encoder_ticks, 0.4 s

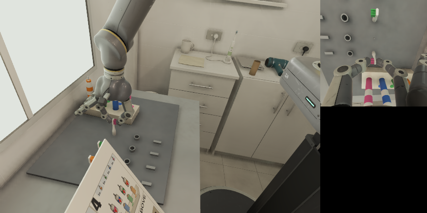R joints -3 54 -7 95 4 32 -19, 645 -25 90, 5 0 -100, 100 -2 5, 13, tips 0 -20 176, 30 124 158, 0 16 178, -30 124 157. Torso joints 905. Base. Camera 429 451 523, 9 -81 -58, -98 -18 10
2019,2667,1972,3133,2090,2414,1836,13,0,-20,176,30,124,158,0,16,178,-30,124,157,905,0,0,2048

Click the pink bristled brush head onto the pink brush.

2018,2664,1971,3135,2089,2416,1836,0,0,-1,167,30,116,165,0,-14,163,-30,117,163,905,0,0,2048
